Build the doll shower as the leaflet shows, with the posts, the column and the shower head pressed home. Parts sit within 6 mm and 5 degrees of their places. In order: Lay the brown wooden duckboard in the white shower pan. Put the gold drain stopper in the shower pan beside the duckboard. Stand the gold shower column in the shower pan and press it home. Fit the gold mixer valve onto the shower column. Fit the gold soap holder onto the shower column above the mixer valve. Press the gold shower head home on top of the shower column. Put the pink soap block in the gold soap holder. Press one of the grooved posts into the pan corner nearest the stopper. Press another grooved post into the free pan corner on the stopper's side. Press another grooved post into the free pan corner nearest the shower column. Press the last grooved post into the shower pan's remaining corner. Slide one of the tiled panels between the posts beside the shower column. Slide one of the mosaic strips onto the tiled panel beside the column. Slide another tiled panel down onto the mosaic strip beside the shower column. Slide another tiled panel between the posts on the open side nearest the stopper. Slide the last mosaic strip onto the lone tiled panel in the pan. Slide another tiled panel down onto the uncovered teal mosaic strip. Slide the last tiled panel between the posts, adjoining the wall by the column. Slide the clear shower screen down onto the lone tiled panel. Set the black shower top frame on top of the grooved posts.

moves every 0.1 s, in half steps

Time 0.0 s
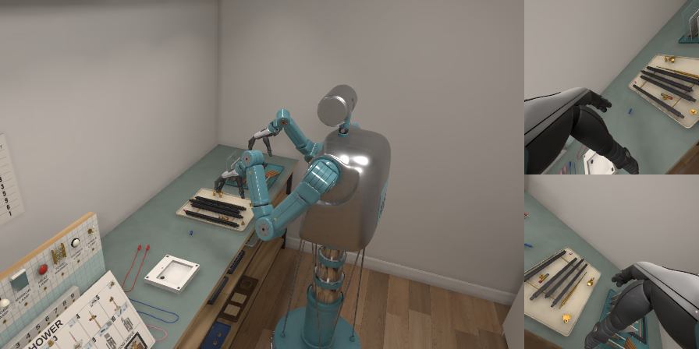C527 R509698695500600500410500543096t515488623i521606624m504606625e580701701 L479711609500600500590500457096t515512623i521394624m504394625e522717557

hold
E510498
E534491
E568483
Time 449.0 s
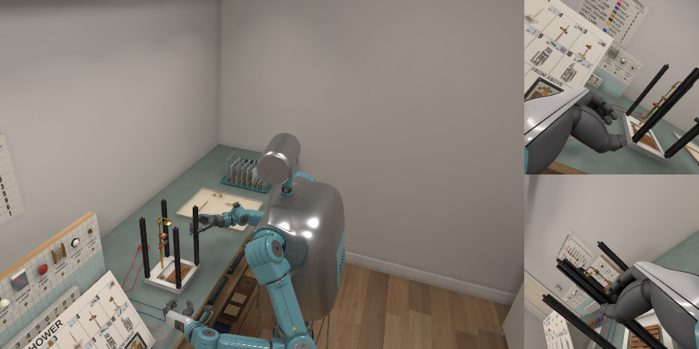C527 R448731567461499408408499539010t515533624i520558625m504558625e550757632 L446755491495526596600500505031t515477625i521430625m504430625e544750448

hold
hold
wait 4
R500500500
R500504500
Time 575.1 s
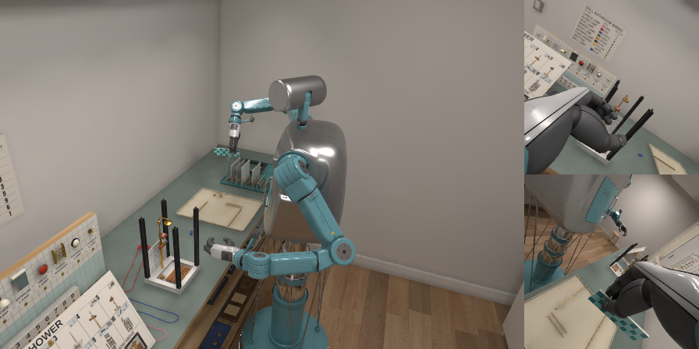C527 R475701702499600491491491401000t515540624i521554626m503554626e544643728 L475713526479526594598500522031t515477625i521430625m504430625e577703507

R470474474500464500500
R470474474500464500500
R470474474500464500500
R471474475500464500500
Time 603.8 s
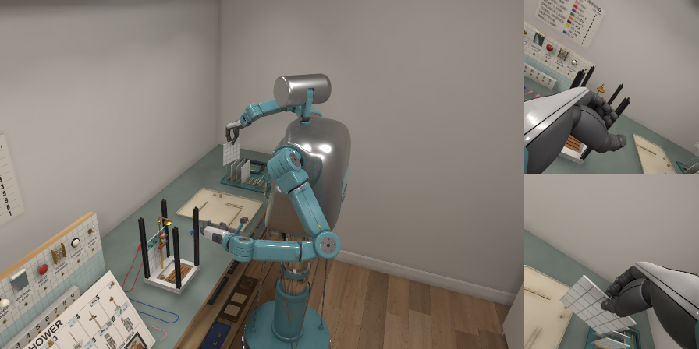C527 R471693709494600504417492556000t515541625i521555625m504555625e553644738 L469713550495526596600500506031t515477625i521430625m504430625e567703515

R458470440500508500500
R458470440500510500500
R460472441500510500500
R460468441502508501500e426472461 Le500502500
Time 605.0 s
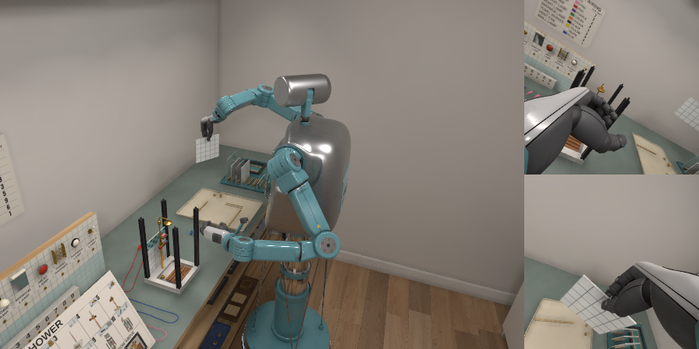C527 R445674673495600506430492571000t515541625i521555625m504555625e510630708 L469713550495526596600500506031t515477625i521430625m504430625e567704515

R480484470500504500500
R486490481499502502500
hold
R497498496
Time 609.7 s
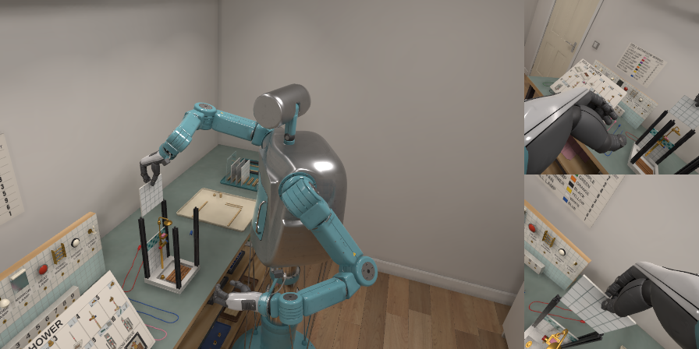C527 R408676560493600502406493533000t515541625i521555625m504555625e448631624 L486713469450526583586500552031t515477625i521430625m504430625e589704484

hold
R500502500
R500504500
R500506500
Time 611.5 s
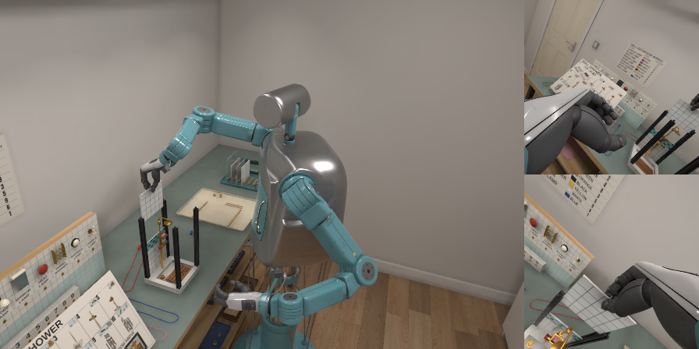C527 R407684560493600502406493533000t515541625i521555625m504555625e447635624 L486713469450526583586500552031t515477625i521430625m504430625e589704484

R501534502
R501534502
R500534500e498512497
R500536500
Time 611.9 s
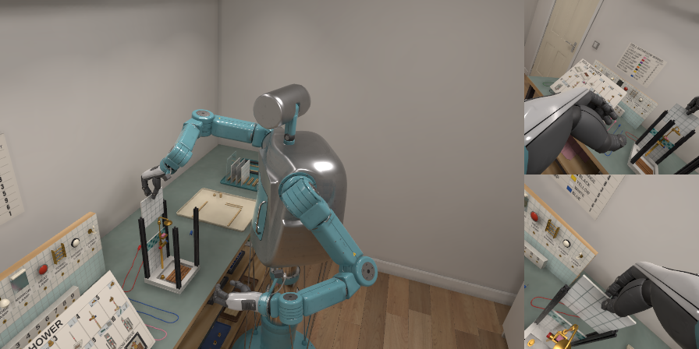C527 R408690560493600502406493533000t515541625i521555625m504555625e447638624 L486713469450526583586500552031t515477625i521430625m504430625e589704484

R501534497500498500500
R502534499
R500534500
R500536500
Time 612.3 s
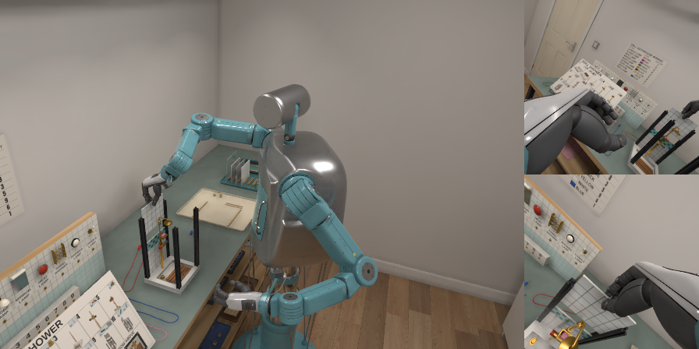C527 R408698560493600502406493532000t515541625i521555625m504555625e446642623 L486713469450526583586500552031t515477625i521430625m504430625e589704484

R499536498
R499534498
R500526500
R502518499
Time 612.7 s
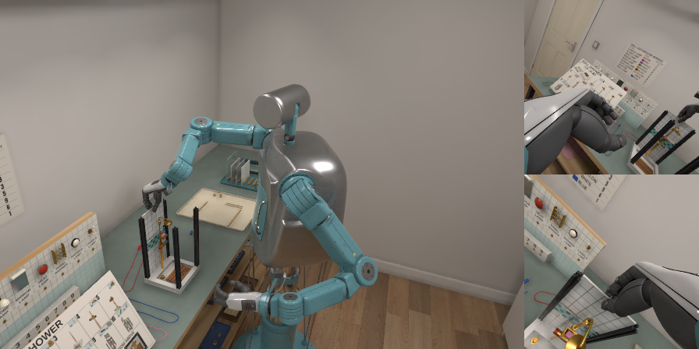C527 R408705560493600502406493532000t515541625i521555625m504555625e446646623 L486713469450526583586500552031t515477625i521430625m504430625e589704484

R502510499
hold
hold
R500500500502500499500
R498502501
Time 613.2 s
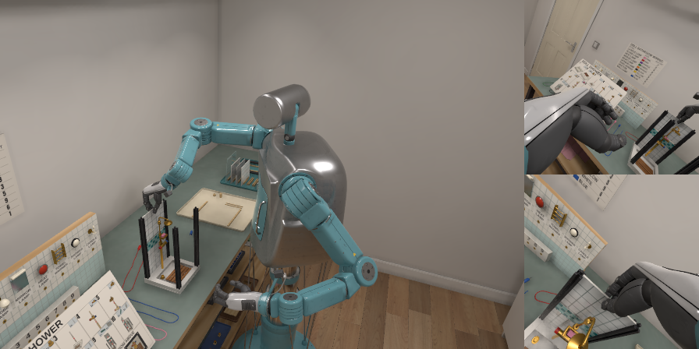C527 R408706560493600502406493532000t515541625i521555625m504555625e446647622 L486713469450526583586500552031t515477625i521430625m504430625e589704484

R498504501t502512496e501494497
R501506502
R501508502501502502500
R501510502
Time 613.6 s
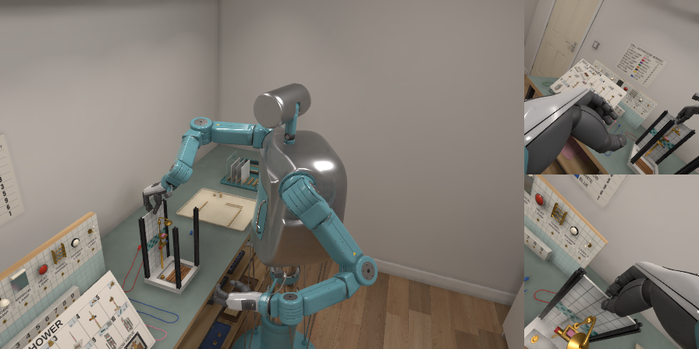C527 R408708560493600503406492532000t515541625i521555625m504555625e446647622 L486713469450526583586500551031t515477625i521430625m504430625e589704484

R500508500
R500508500
R500498500
hold
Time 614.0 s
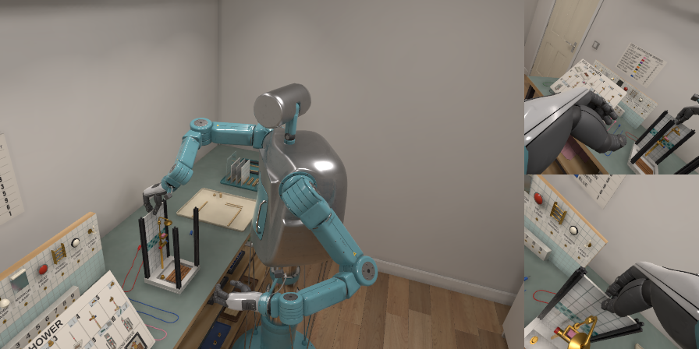C527 R408708560493600503406492533000t515541625i521555625m504555625e446647622 L486713469450526583586500552031t515477625i521430625m504430625e589704484

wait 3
R500500500
Rt501506498i500496498m500498499
Rt500499500i500499500m500499500
Ri500501500m500501500
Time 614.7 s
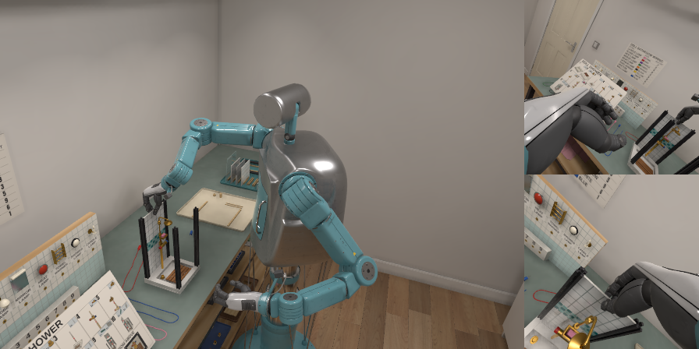C527 R408708560493600503406492533001t515539625i521555626m504555626e446647622 L486713469450526583586500552031t515477625i521430625m504430625e589704484

Rt500499500i500502500m500502500
Rt500499500i500503500m500503500
Rt500498500i500503500m500503500
Rt500496500i500504500m500504500
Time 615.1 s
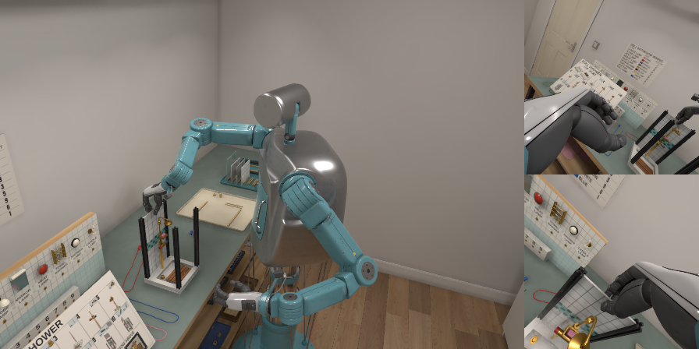C527 R408708560493600503406492533005t515538625i521558625m504558625e446647622 L486713469450526583586500552031t515477625i521430625m504430625e589704484

Rt500496500i500502500m500502500
hold
hold
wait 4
R500498500
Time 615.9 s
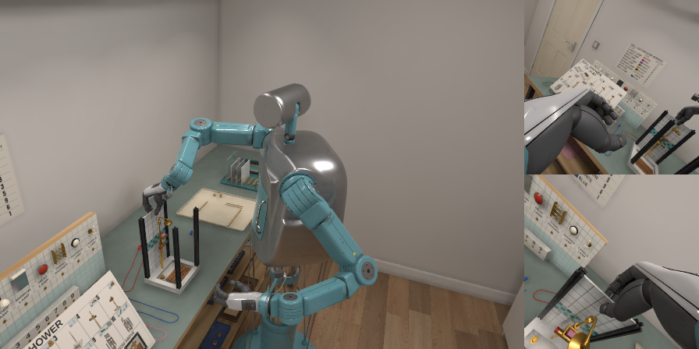C527 R408708560493600503406492533011t515534625i521560625m504560625e446647622 L486713469450526583586500552031t515477625i521430625m504430625e589704484

R500494500
R500488500
R501484502
R502478503
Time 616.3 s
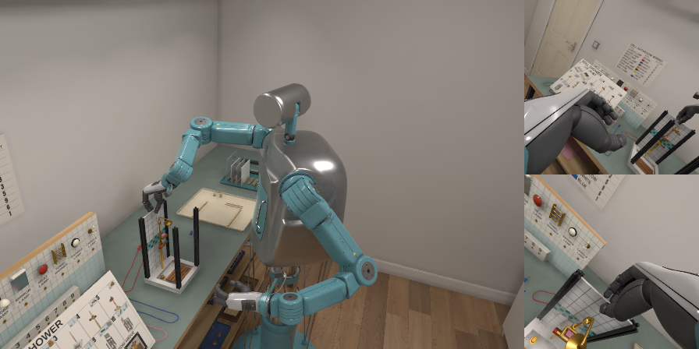C527 R408705561493600503406492533011t515534625i521560625m504560625e446646622 L486713469450526583586500552031t515477625i521430625m504430625e589704484

R502474506t500499500m500501500
R505470511
R507464517
R507462522
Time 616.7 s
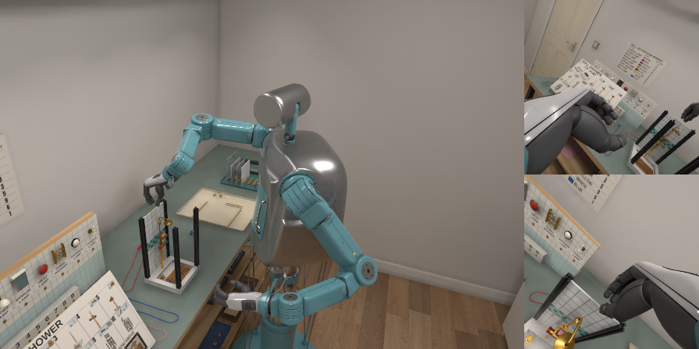C527 R409698563493600503406492533012t515533625i521560625m504561626e446643625 L486713469450526583586500552031t515477625i521430625m504430625e589704484

R507464522
R505472516
R503482508
R501492504
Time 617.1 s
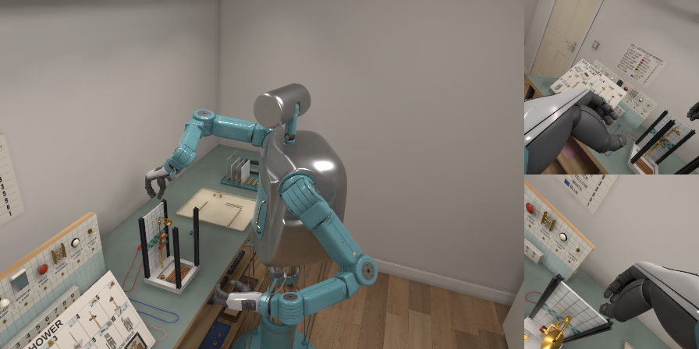C527 R410693566493600503406492533012t515533625i521560625m504561626e447640629 L486713469450526583586500552031t515477625i521430625m504430625e589704484

hold
hold
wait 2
B499498496
B497490486
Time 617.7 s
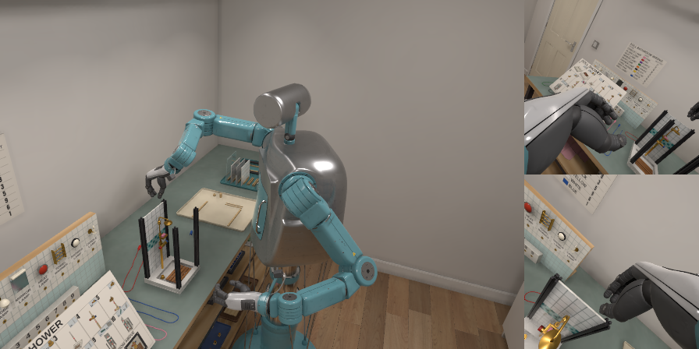C527 R410693568493600504406492534012t515533625i521560625m504561626e448640630 L485713470451526583586500551031t515477625i521430625m504430625e589704484

B494480472
B490470458
B487462446
R502500503 B485456437
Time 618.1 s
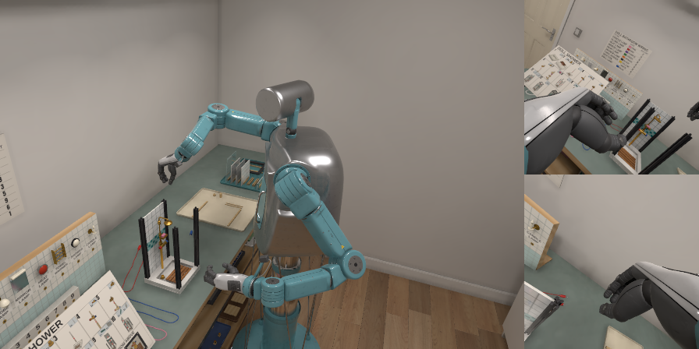C527 R414693596493600504411492544012t515533625i521560625m504561626e460640653 L478713490461526589592500540031t515477625i521430625m504430625e582704491

B484452432
B483451430
B483452432
B484456437
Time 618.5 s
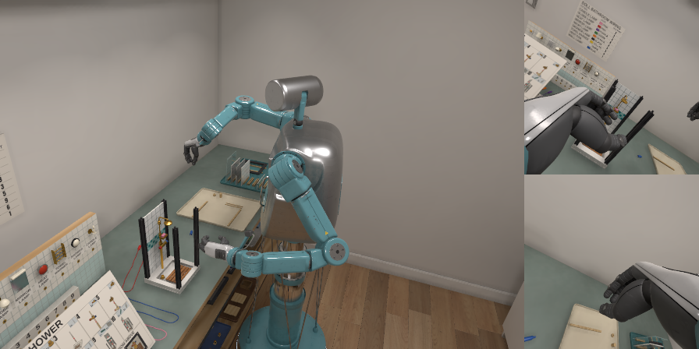C527 R433693650494600505424492564012t515533625i521560625m504561626e487640691 L470713532483526595599500517031t515477625i521430625m504430625e572704506

B487462444
B490469455
B493478468
B496488482
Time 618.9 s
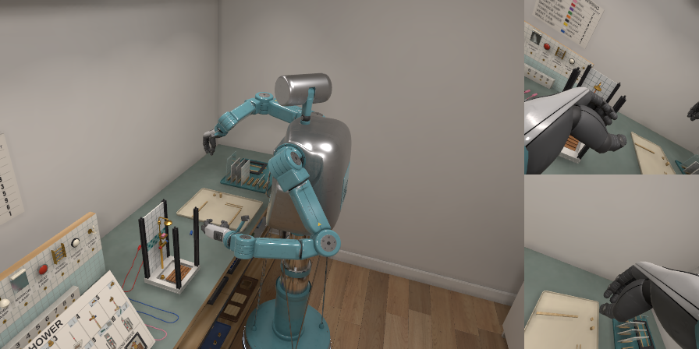C527 R447693675495600506432492573012t515533625i521560625m504561626e510640712 L470713553495526596600500505031t515477625i521430625m504430625e567704517

R498500495501500498500
hold
R496500498
hold
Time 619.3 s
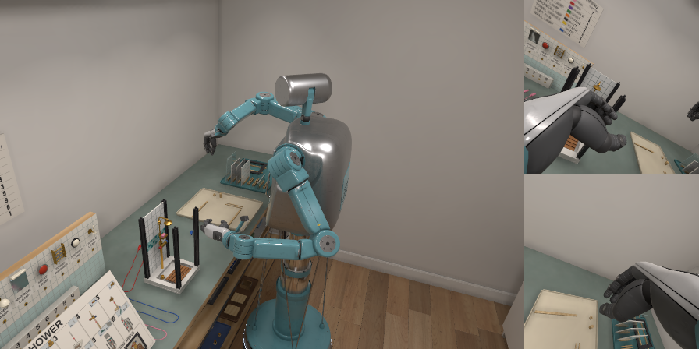C527 R448693676496600506433493574012t515533625i521560625m504561626e511640713 L469713554496526597600500505031t515477625i521430625m504430625e567704518

hold
hold
hold
R504504509500498500500
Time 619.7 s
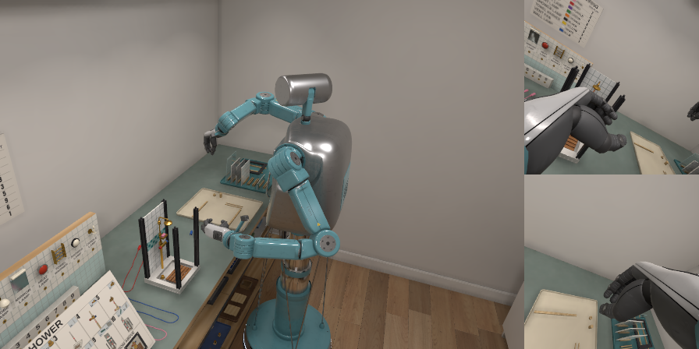C527 R448693676496600506433492573012t515533625i521560625m504561626e511640713 L469713554496526597600500504031t515477625i521430625m504430625e567704518

R509508521500496500500
R517516536500494500500
R524522552500492500500
R530528566500488500500
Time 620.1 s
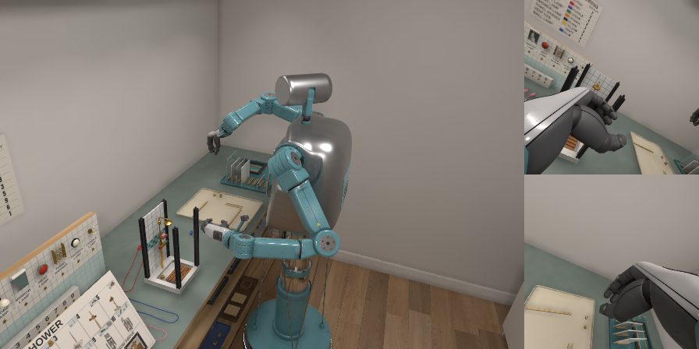C527 R452697685495600506429492570012t515533625i521560625m504561626e517642720 L469713554496526597600500504031t515477625i521430625m504430625e567704518

R534532575500486500500e571512561
R535534578500486500500
R535534578500486500500
R536536576500488500500
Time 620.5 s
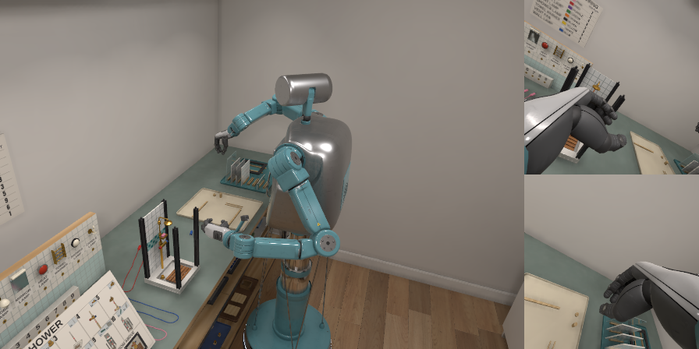C527 R460704702495600506422492562012t515533625i521560625m504561626e533645732 L469713554496526597600500504031t515477625i521430625m504430625e567703518

R537534579500488500500
R537532579498486499500e587510533
R537534579498486499500
R537534579499486502500
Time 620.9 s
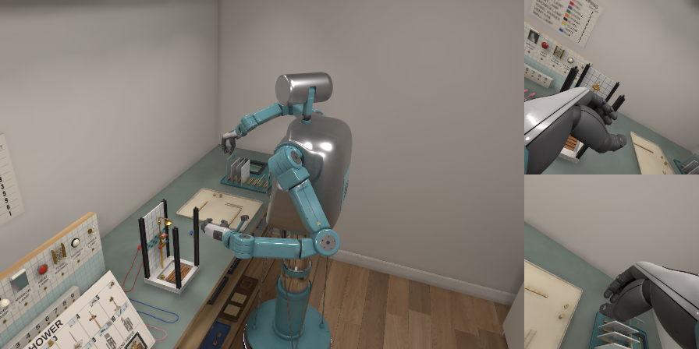C527 R467710716495600505417493555012t515533625i521560625m504561626e551648739 L469713554496526597600500504031t515477625i521430625m504430625e567703518

R536536581499486502500
R536532581500488500500
R537532579500488500500
R538532577500486500500
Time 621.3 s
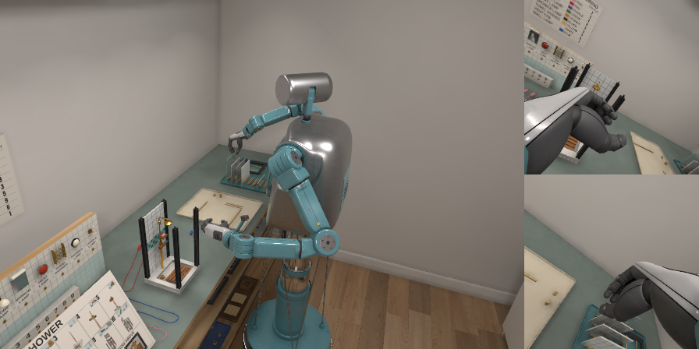C527 R476718735494600504411493545012t515533625i521560625m504561626e566650742 L469713554496526597600500504031t515477625i521430625m504430625e567703518

R538534577500486500500
R535534578499486502500
R535536578499488502500m500499500
R532536572500490500500
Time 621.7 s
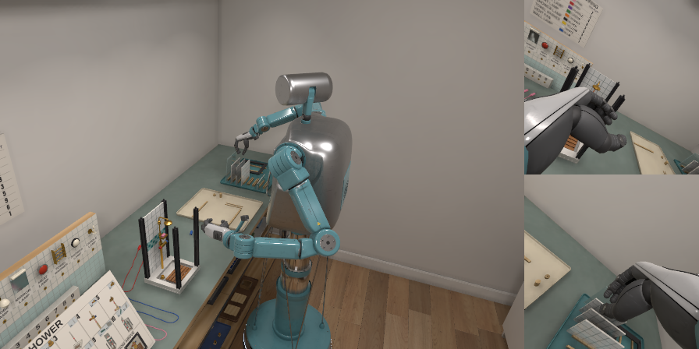C527 R483726752493600502407493537012t515533625i521560625m504560626e576651741 L469713554496526597600500504031t515477625i521430625m504430625e567703518

R527536564502490501500
R522540553
R516544545500496500500
R514546537
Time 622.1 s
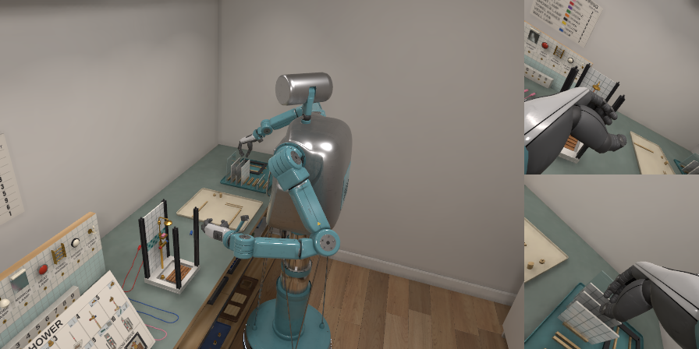C527 R488735763493600502406493532011t515533625i521560625m504560625e576652741 L469713554496526597600500504031t515477625i521430625m504430625e567703518

R511546531e477506501
R509544525
R505538521
R507534513
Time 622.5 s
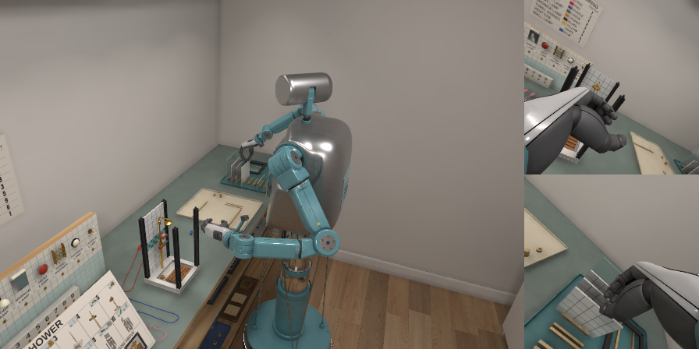C527 R489744767493600502406492532011t515533625i521560625m504560625e571654741 L469713554496526597600500504031t515477625i521430625m504430625e567703518

R502526508
R503518504
R500510500
R500506500
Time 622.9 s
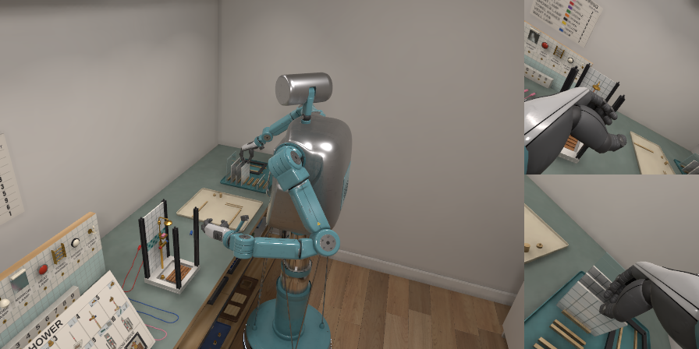C527 R490747768493600502406492532011t515533625i521560625m504560625e569656741 L469713554496526597600500504031t515477625i521430625m504430625e567703518

hold
hold
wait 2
R499502502
R500506504
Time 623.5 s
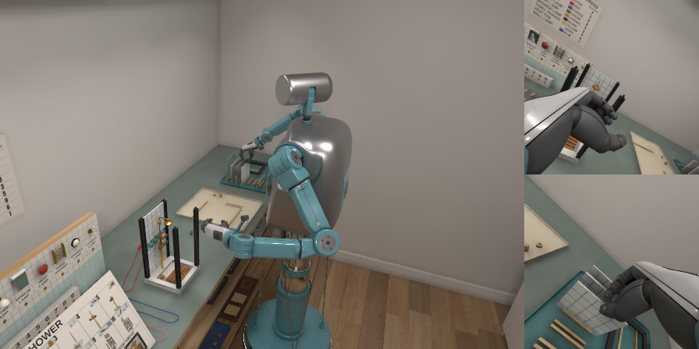C527 R490747768493600502406492532011t515533625i521560625m504560625e568656741 L469713554496526597600500504031t515477625i521430625m504430625e567703518

R500508504
R501510503
R500512500
R500512500e500512500
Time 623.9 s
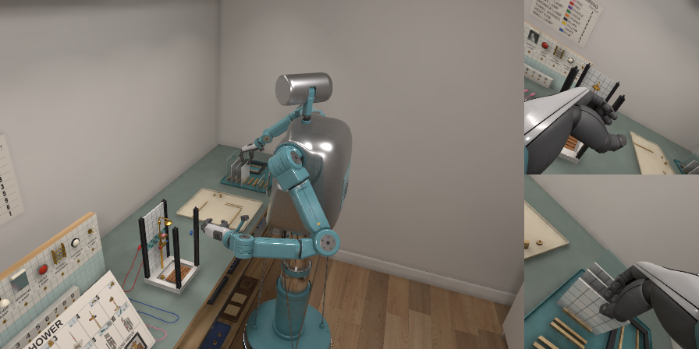C527 R490750769493600502406492532011t515533625i521560625m504560625e567657741 L469713554496526597600500504031t515477625i521430625m504430625e567703518

R500510500
R500512500
R500510500
R501512498
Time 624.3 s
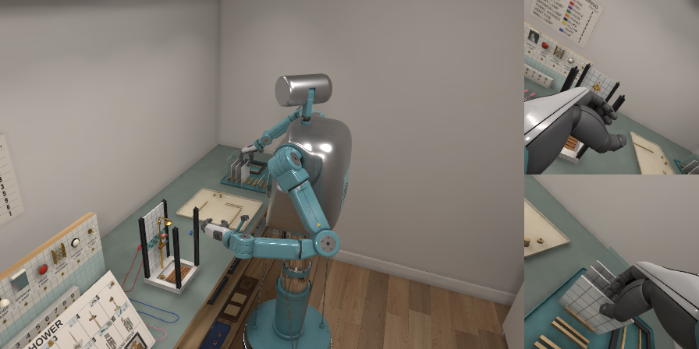C527 R490752769493600502406492532011t515533625i521560625m504560625e566659741 L469713554496526596600500504031t515477625i521430625m504430625e567704518

R500510500
hold
hold
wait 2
Rt500506500i500495500m500495500
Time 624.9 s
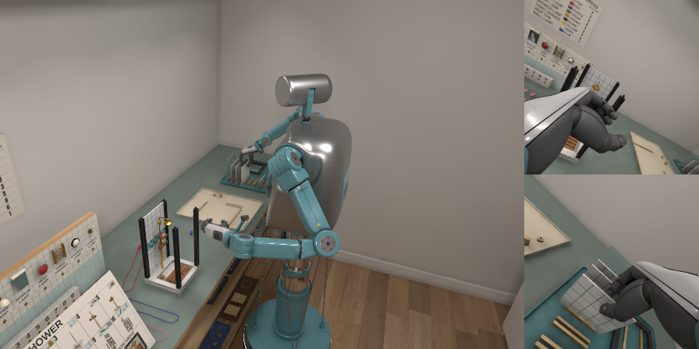C527 R490753769493600502406492532011t515533625i521560625m504560625e566660741 L469713554496526597600500504031t515477625i521430625m504430625e567704518

hold
Rt500507500i500494500m500494500
Rt500506500i500494500m500494500
Rt500504498i500498499m500498499
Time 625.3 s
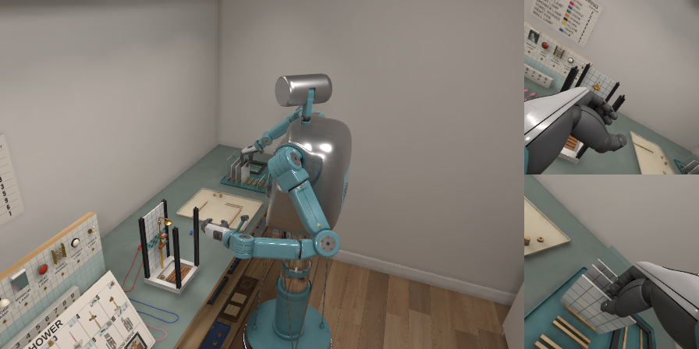C527 R490753769493600502406492532001t515538625i521555626m504555626e566660741 L469713554496526597600500504031t515477625i521430625m504430625e567704518

Rt501508497i499496498m500498498
Rt501513494i499494496m501497497
Rt501513495i499493497
Ri500492497m501495498
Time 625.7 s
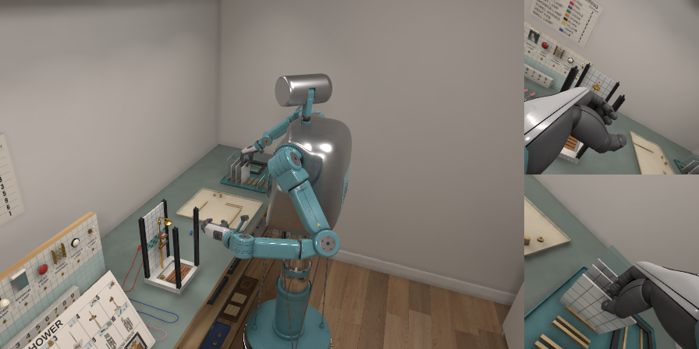C527 R490753769493600502406492532000t515540624i521554625m504555625e566660741 L469713554496526597600500504031t515477625i521430625m504430625e567704518

hold
hold
R500496500
R500494500
